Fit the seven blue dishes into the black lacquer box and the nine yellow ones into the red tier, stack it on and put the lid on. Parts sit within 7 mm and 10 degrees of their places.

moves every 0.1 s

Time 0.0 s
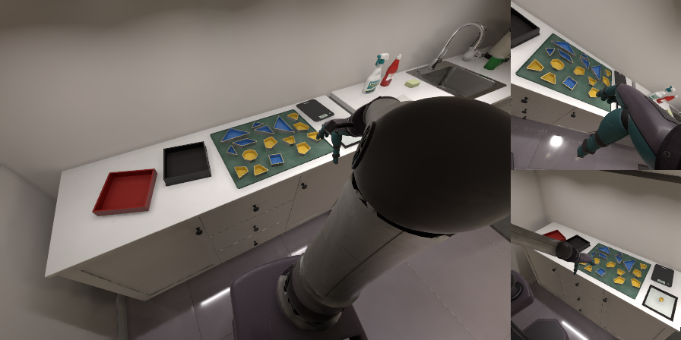C550 R559615374500600500476500597096t515488623i521606624m504606625r487607622l472604602e532526277

R500500499
hold
Ri501500500r500489501l500498501
Ri502500500m501500500r500458494l502476507
Rm502500500r502436467l506446496
Rr503448447l507438468
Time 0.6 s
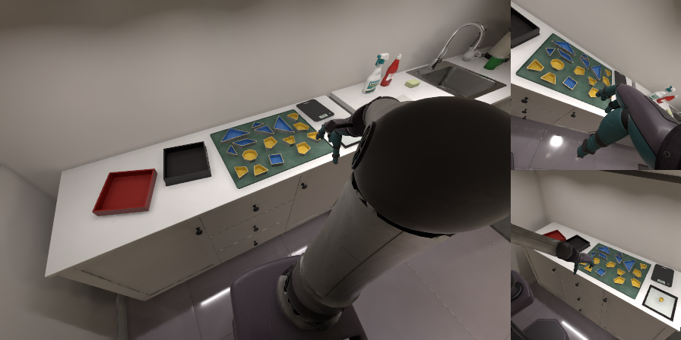C550 R559616374500600500476500597096t515488623i523605624m505606625r488564615l474579609e532526277

Ri501500500r502477454l504461454
Rr501496475l502488462
Rr500500493
Rr500500498l501500495
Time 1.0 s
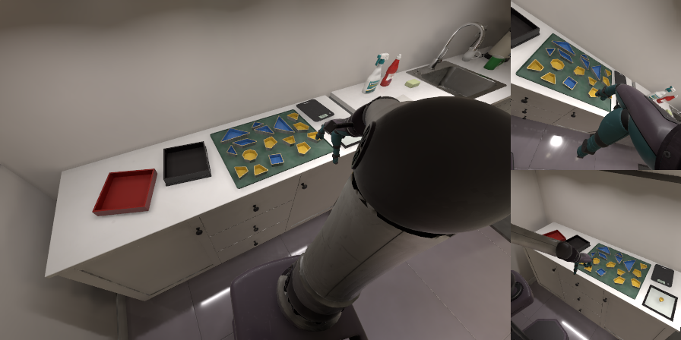C550 R559616374500600500476500597096t515488623i524605624m506606625r490540568l479539562e532526277

Rr500500498l500500498 B502498501
B508492504
Rl500500499 B516484508
B524477513
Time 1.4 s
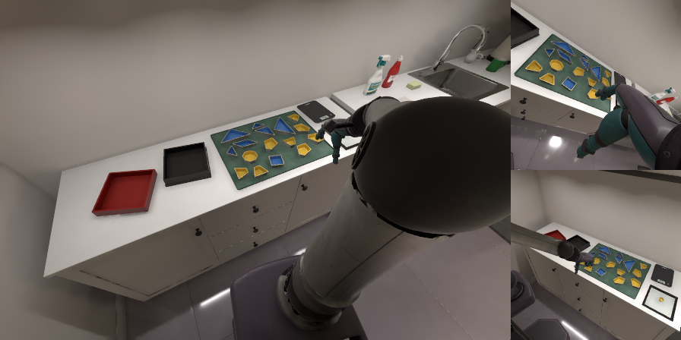C550 R559615374500600500476500597096t515488623i524605624m506606625r490540566l478539560e533526278

R503501503 B532470516
B538465519
B542460522
B546457524
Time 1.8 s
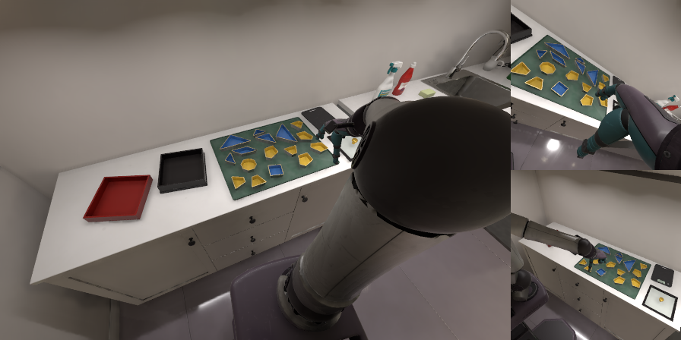C550 R559615374500600500476500597096t515488623i524605624m506606625r490540566l478539560e533526277

B548455525
B549455525
B548455525
B546457524
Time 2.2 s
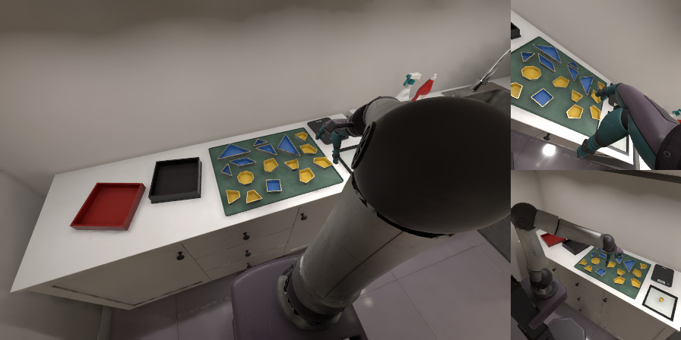C550 R559616374500600500476500597096t515488623i524605624m506606625r490540566l478539560e532526277

B542460522
B538465519
B532470516
B525476513
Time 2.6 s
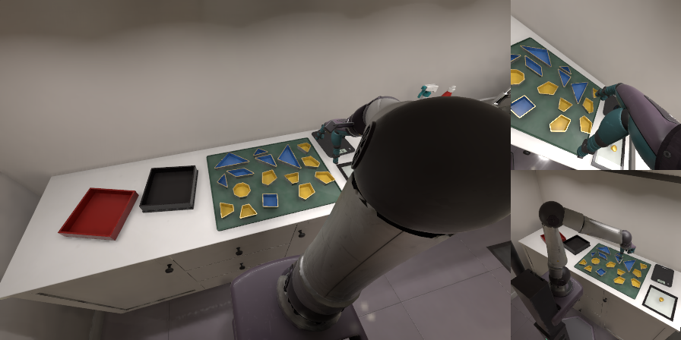C550 R559616373500600500476500597096t515488623i524605624m506606625r490540566l478539560e532526276

B517483509
B509491505
hold
hold
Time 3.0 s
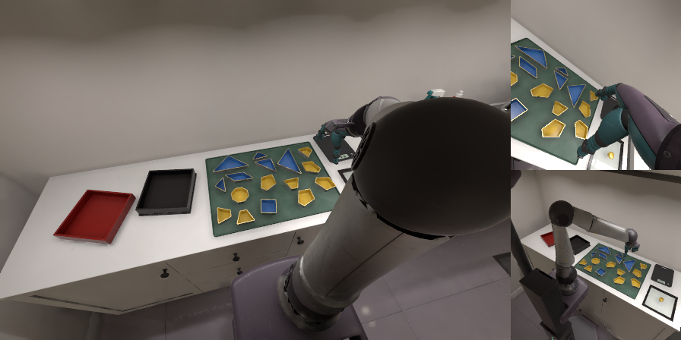C550 R559616373500600500476500597096t515488623i524605624m506606625r490540566l478539560e532526276

hold
hold
hold
hold
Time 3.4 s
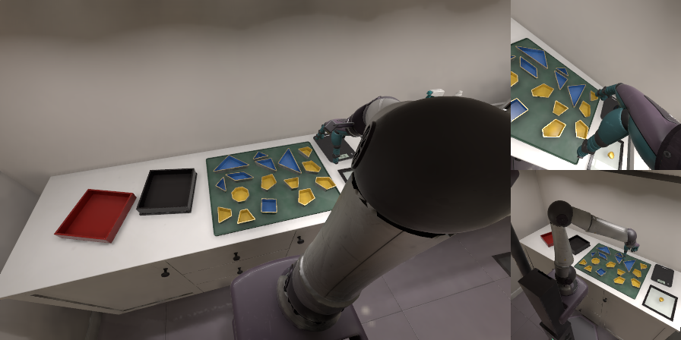C550 R559615374500600500476500597096t515488623i524605624m506606625r490540566l478539560e532526277

hold
hold
R500503499e500503500
R500509499e500509500
R500517499e500517500
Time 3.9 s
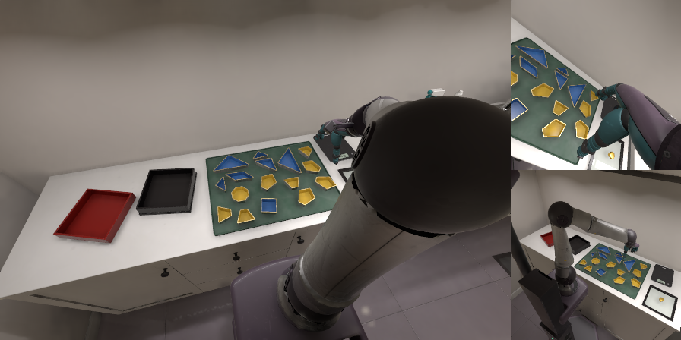C550 R559616374500600500476500597096t515488623i524605624m506606625r490540566l478539560e532526277

R500524499e500523501
R500531499e501527502
R501532499e501528502
R501531499e501528502
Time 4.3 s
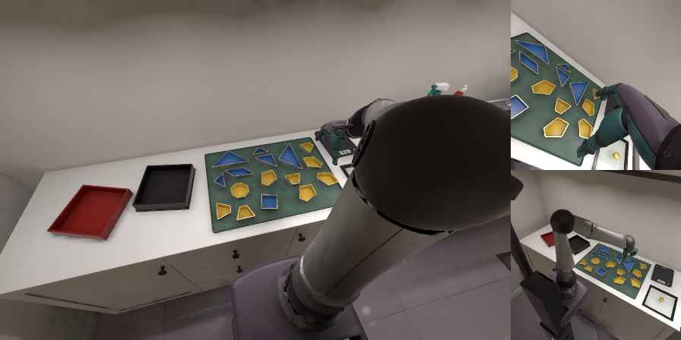C550 R559617374500600500476500597096t515488623i524605624m506606625r490540566l478539560e533525278

R501529499e500528501
R500528499e500528500
R500528499e500528500
R500527499e500528500
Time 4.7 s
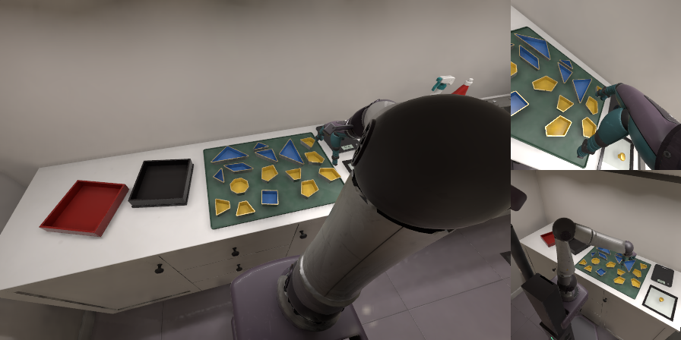C550 R559617374500600500476500597096t515488623i524605624m506606625r490540566l478539560e533525278

R500527499e500528500
R500526499e500528500
R500527500e500528500
R500527500e500528500
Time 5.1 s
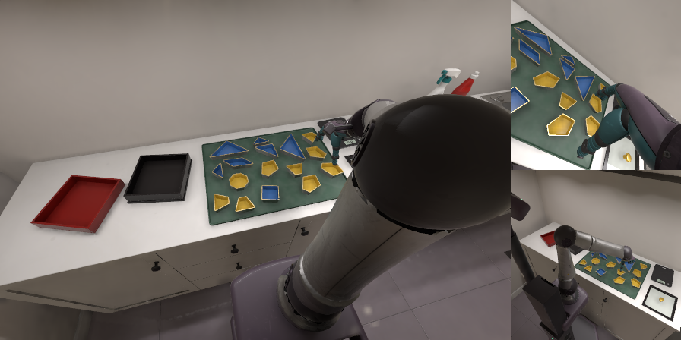C550 R559617374500600500476500597096t515488623i524605624m506606625r490540566l478539560e533525278

R501528500e500528500
R501528499e500528500
R501525499e500528499
R500519499e499527497
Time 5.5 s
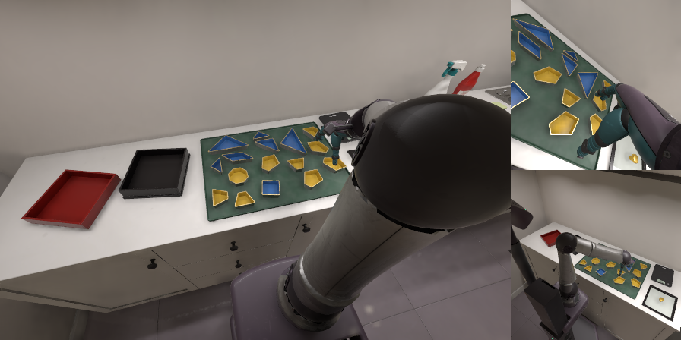C550 R559617374500600500476500597096t515488623i524605624m506606625r490540566l478539560e533525278

R500511499
hold
hold
hold
R496507512498496500500t500503501i500496501m500497500
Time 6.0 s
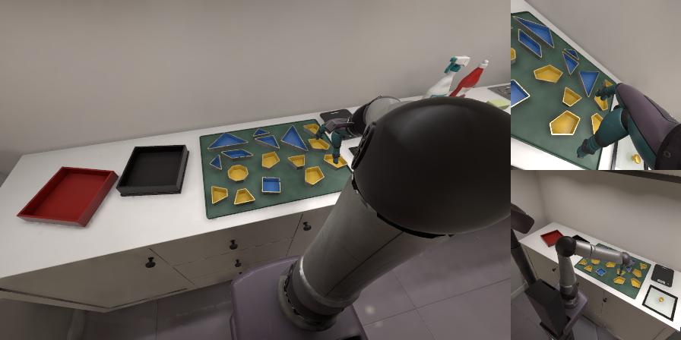C550 R559615374500600500476500597096t515488623i524605624m506606625r490540566l478539560e532526277

R491512525496491499500t500512501i500485501m500488500
R485520542494485498500
R480524554493480497500t500513500i500489500m500488500
R475527563492477496500t500511500i500489500m500488500
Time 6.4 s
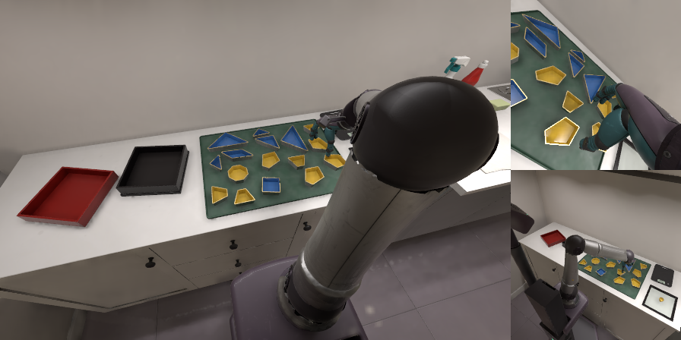C550 R556620384502600494463506593077t515500624i524590625m506594625r490540566l478539560e536528290

R471528569491475495500t500513500i500488500m500488500
R468530571491474495500t500514500i500489500m501488500
R467532571492473494500t500512500i500488500m501488500
R467534570492473493500t500510500i500488500m500488500
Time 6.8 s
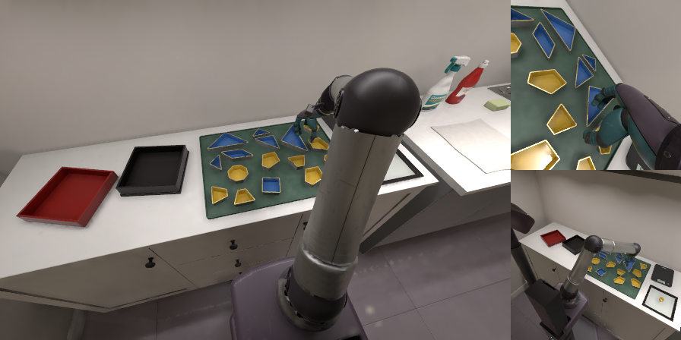C550 R546629406511598486440518578047t515516624i524577626m507579625r490540566l478539560e540539315

R468535567493474493500t500509500i500487500m500488500
R470532561494476493500t500509500m500488500
R474528553496479494500t500510500i500494500m500493500
R480521540497484495500t500509500i500496500m500494500
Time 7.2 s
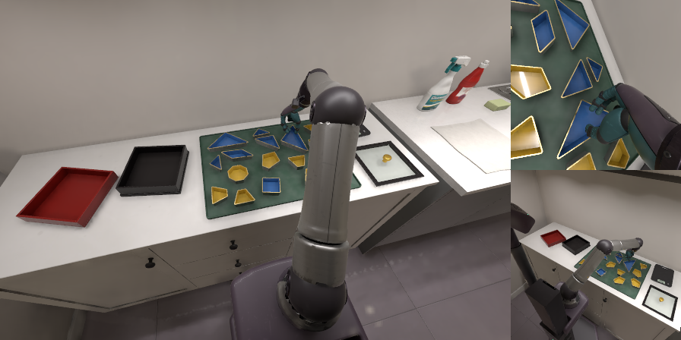C550 R537640426522596482423528557023t515526624i524564626m507565626r490540566l478539560e539558337

R485515529498488496500t500504500
R491509517499493497500t500500499m500499500
Rt500505499i500497499m500496499r500500499l500500499
Rt500501500i500500499m500499500r500501500l501500500
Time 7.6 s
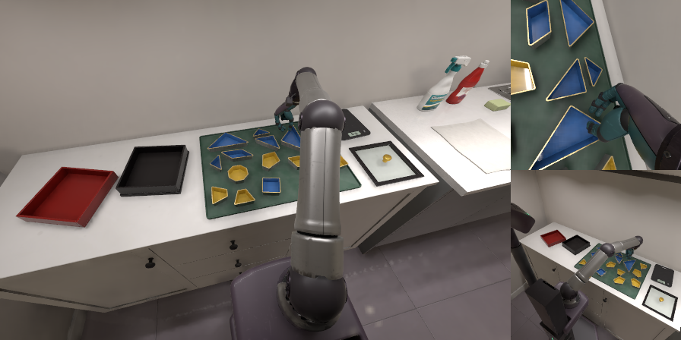C550 R533644433528595483418533548015t515531624i524561626m506562625r490540566l478539560e537569345

hold
Ri500502500r500500501
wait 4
R500498498
hold
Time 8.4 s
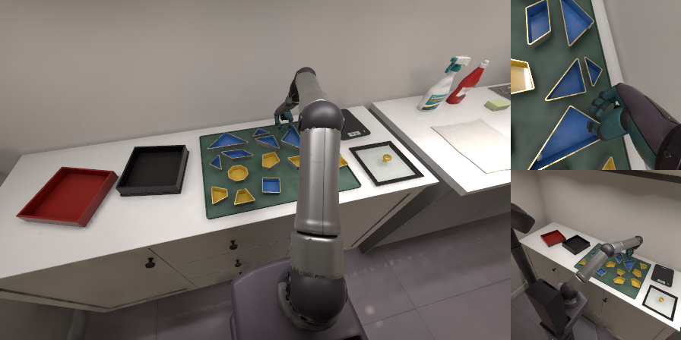C550 R533644434528595483418533548014t515532624i524562625m506561625r490540566l479539560e536569346

hold
hold
hold
R500507498500499500500
R499514497
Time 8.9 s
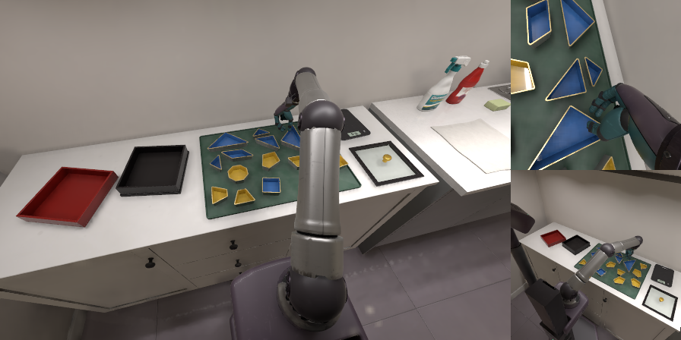C550 R533645434528595484418533547014t515532624i524562625m506561625r490540566l479539560e536569346

R499520497
R499521497
R500520498
R500517498
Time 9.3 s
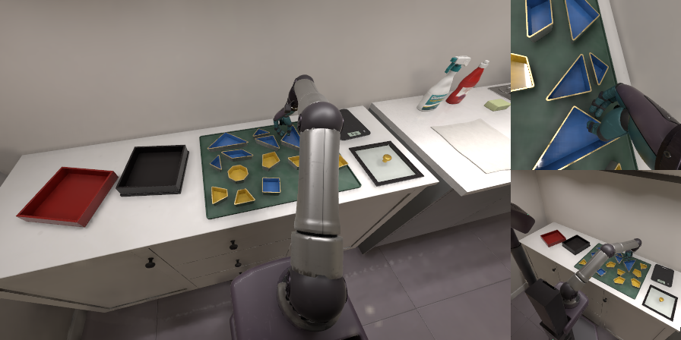C550 R533651433528594483418533547014t515532624i524562625m506561625r490540566l479539560e537571346

R500512499
hold
hold
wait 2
Rt500505500i500496501m500495500
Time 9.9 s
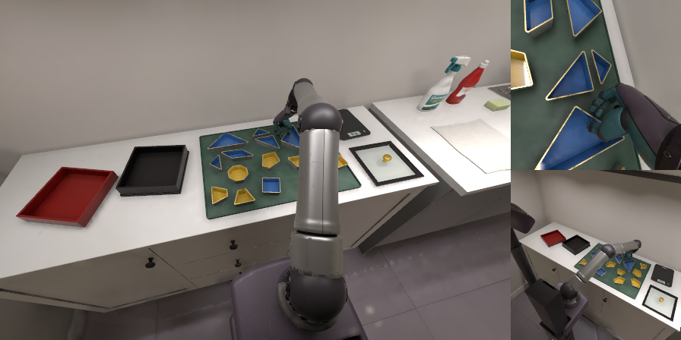C550 R533654433528594483418533547014t515532624i524562625m506561625r490540566l479539560e537572347

hold
Rt500505500i500495500m500494500
Rt500505500i500493500m500494500
Rt500504500i500493500m500494500
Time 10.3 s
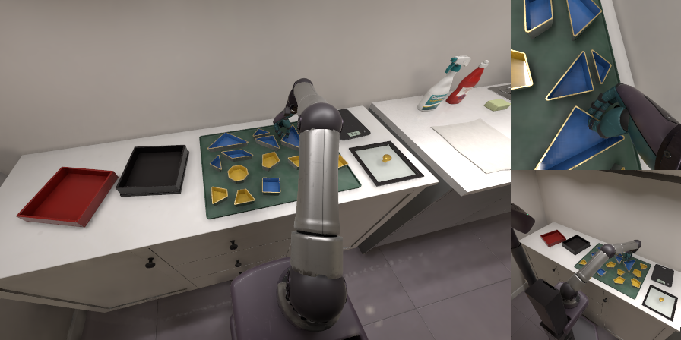C550 R533654433528594483418533547004t515537625i524556626m507555626r490540566l479539560e537572347

Rt500499500
R500495499t501508497i499497498m499496497r500500499l500500499
R501487498t502517493i498494496m499493495r500500497l500500497
R500474498501502500500t503525489i498492495m499491494
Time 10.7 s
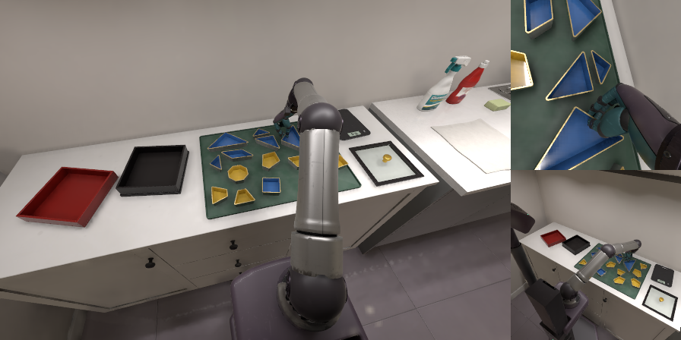C550 R533653433528594483418533547000t515538624i524553625m506552625r490540565l479539559e537571346

R497459497500506500500t503522491r500500497
R483452491500512500500t502522491i498491496m499490495r500500497l501501497
R464453483500520499500
R445464474499525499500r500500497e460458469
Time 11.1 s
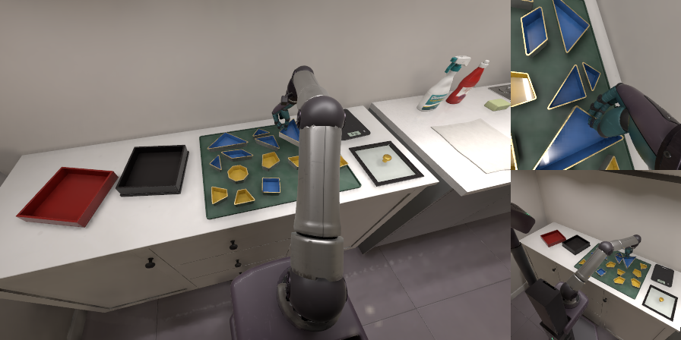C550 R528640431526595481424532556000t515539624i524553625m506552625r490540561l479540555e533563342

R433478468499529499500r500500497l500500498e453461466
R426489466499530499500
R422495465499531499500r500501497l500500498
R421498464499531499500
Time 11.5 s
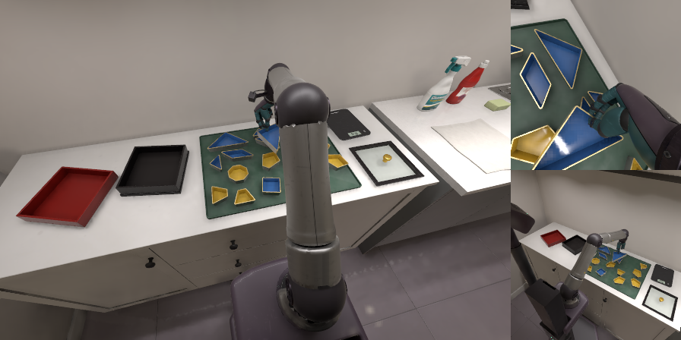C550 R506634421520594472445534577000t515539624i524553625m506553625r490540559l479540553e519551331

R422501464499531499500
R422502463499531500500r499501499l500501499
R422503462499531500500
R422502461500531500500
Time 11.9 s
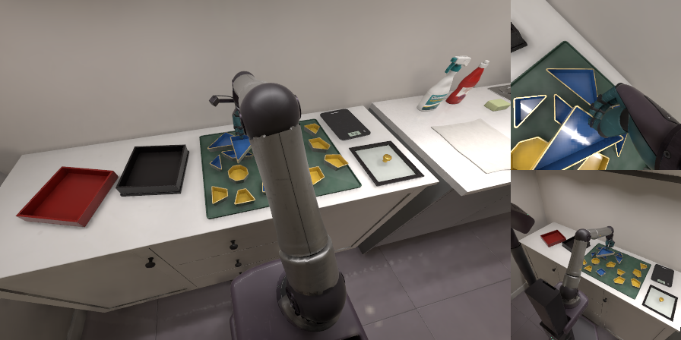C550 R481635409510594466474535590000t515539624i524553625m506553625r490541557l478541552e504547321

R423502461499531500500m499489494r500501499l500501499
R424502462499531500500
R423504463499531500500e450513473
R422503463499531500500e450518474
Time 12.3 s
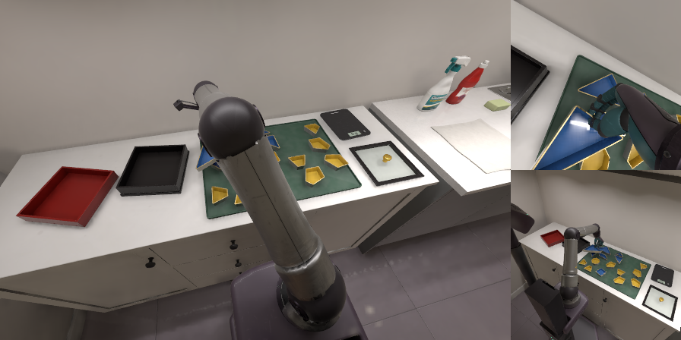C550 R456636397498593464506536593000t515539624i524553625m507552625r490542556l478542551e489548311

R420501462499531500500
R421500462499531500500
R424501462499531500500
R429501464499529500500
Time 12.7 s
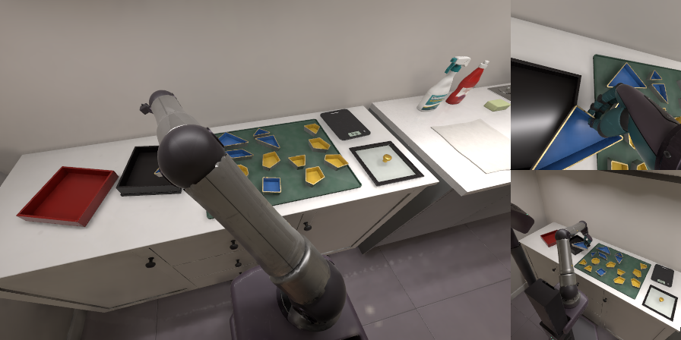C550 R430637385486593466536537586000t515539624i524553625m507552625r490542556l478542551e475555304

R436500467499526501500
R446499471499522501500
R459499477499517501500
R473499483500511501500
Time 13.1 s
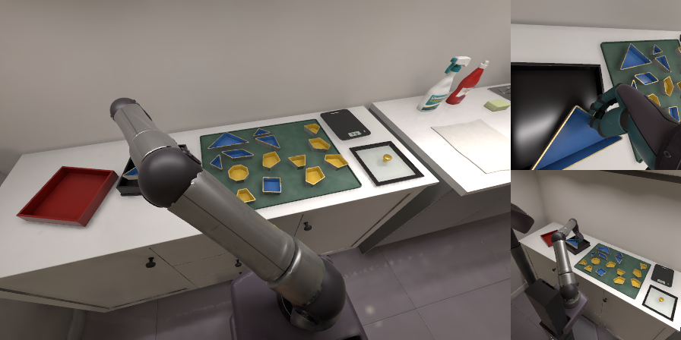C550 R411637376477593471557537573000t515539624i524553625m507552625r490542556l478542551e466564301

R486499490500506500500
hold
hold
R500499499499500501500
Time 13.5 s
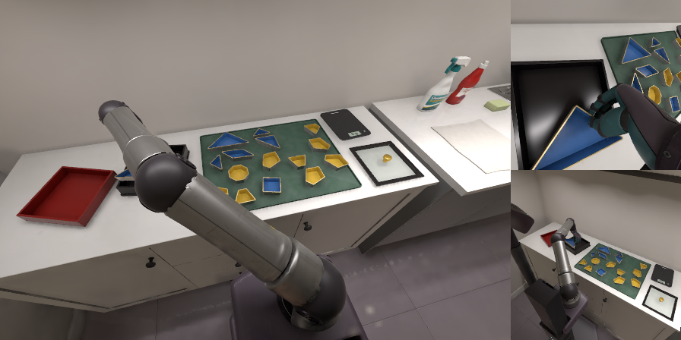C550 R407637374476593472561537570000t515539624i524553625m507552625r490542556l478542551e464566301

hold
hold
hold
R503506498499499499500
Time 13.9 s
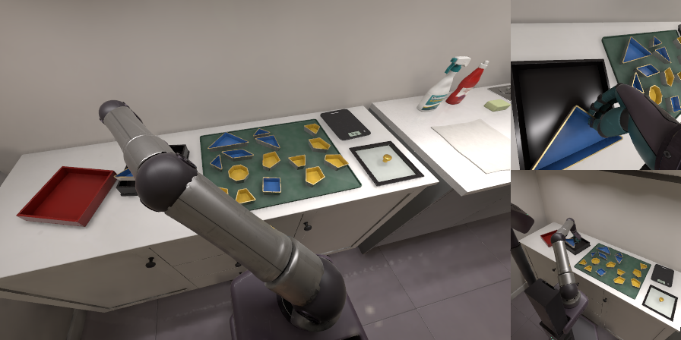C550 R407638374476593471561538570000t515539624i524553625m507552625r490542556l478542551e464566301

R504514496498498498500
R504521497498498497500
R504522498i498492497r500501500
R503520499
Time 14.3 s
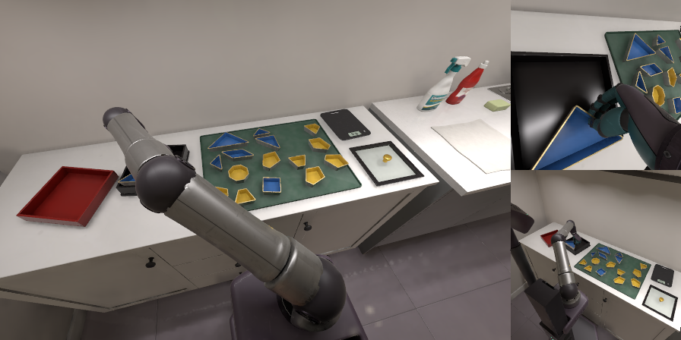C550 R408644373479593469561537570000t515539624i524553625m507552625r490542556l478542551e463568302

R502517499
R502513499
R502511499
R502507499
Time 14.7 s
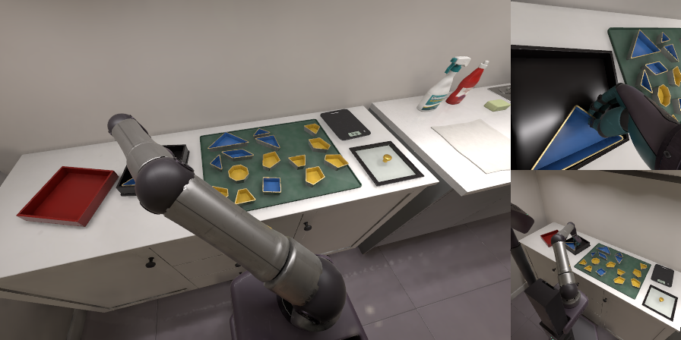C550 R408649373479593469561537570000t515539624i524553625m507552625r490543556l478542551e462570302

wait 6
R502498499
hold
hold
hold
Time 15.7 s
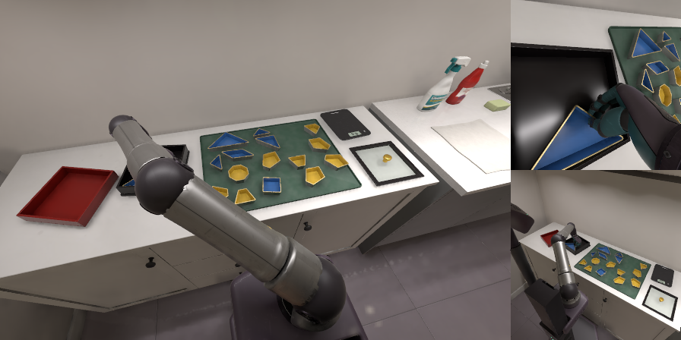C550 R409649373479593469561537570000t515539624i524553625m507552625r490543556l478542551e462570302

Rt501511496i499496499m499494497
Rt500501500i500499500m500499500
Rt500498500i500502500m500502500
Rt500496500i500504500m500504500
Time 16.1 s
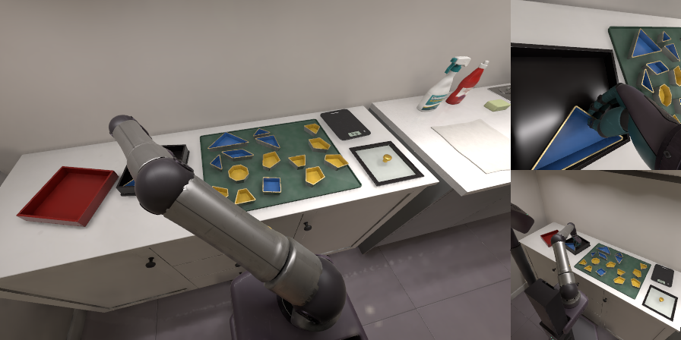C550 R409649373479593469561537570001t515537624i524554625m507554626r490543556l478542551e462570302

Rt500494499i501508500m500508499r500499502l500499501
Ri500507500m500508500r500499504l501497503
Rt500497500i499504500m500505500l500499504
Rr500499506l500499503
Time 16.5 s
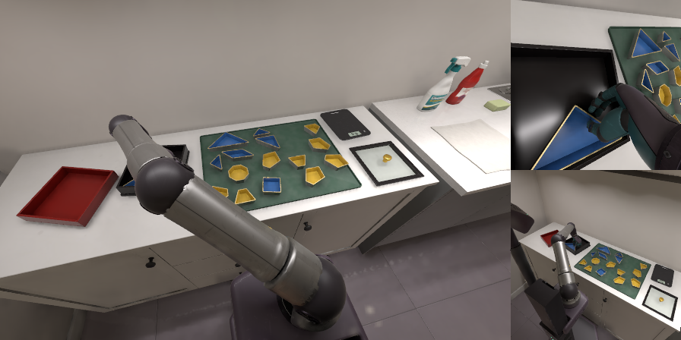C550 R409649373479593469560537570015t515532624i524561625m507562625r490542559l478540554e462570302

R502492500l500501504
R503479501501499500500r500499505l501499504
R513468507r500499503l501499504
R529464517502497499500r500500502
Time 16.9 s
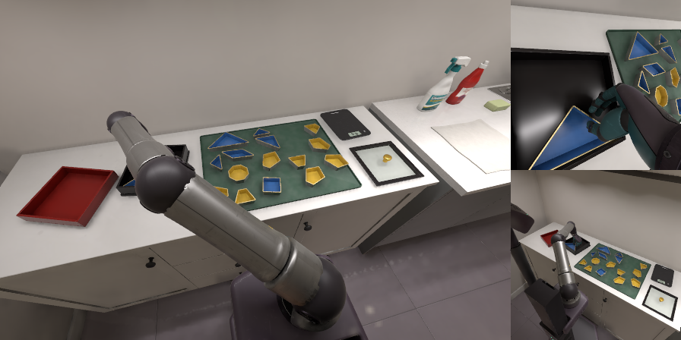C550 R409645373479593469560537571015t515532624i524561625m507562625r490540565l479539558e463568302

R546470529503497498500r500500501
R558481538504496497500
R565490541505496497500
R569495541505495497500e518484508
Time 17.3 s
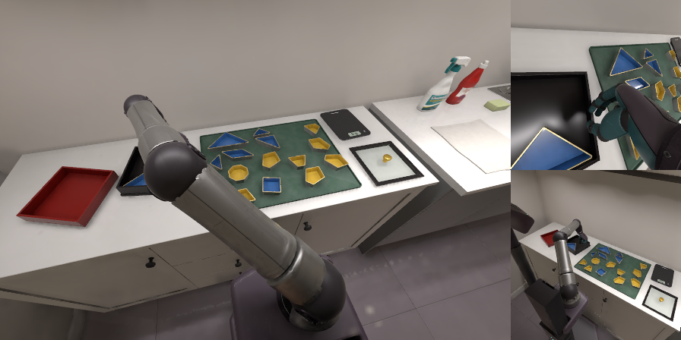C550 R425638384483594472558533575015t515532624i524561625m507562625r490540566l479539559e469561304

R571497541505495498500
R574499544505495498500
R574499547505496498500
R573499550505496497500
